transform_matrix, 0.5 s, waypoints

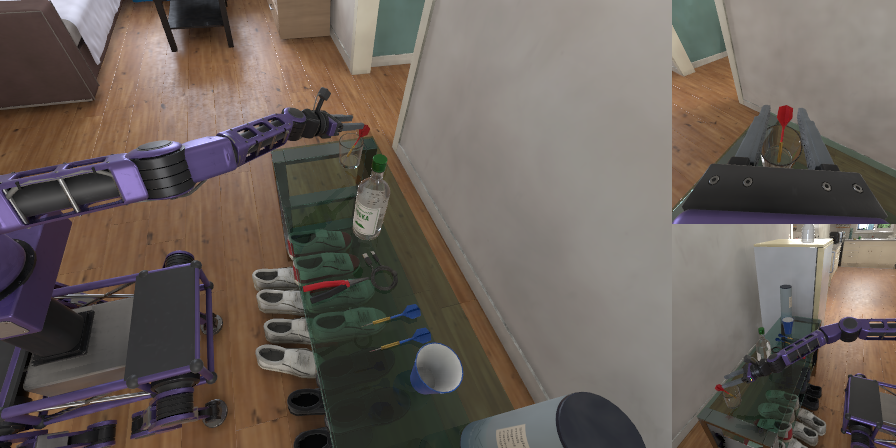R 848 364 159, 85 39 -36, 42 -91 2, 40. Camera 554 -433 753, 19 57 -80, 97 -25 4
matrix: 0.316 0.424 0.849 0.848 0.173 -0.905 0.388 0.364 0.933 0.024 -0.360 0.159; gripper: 0.040

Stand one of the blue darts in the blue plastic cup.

matrix: 0.411 0.357 0.839 0.771 0.186 -0.934 0.306 0.274 0.892 0.030 -0.451 0.198; gripper: 0.045
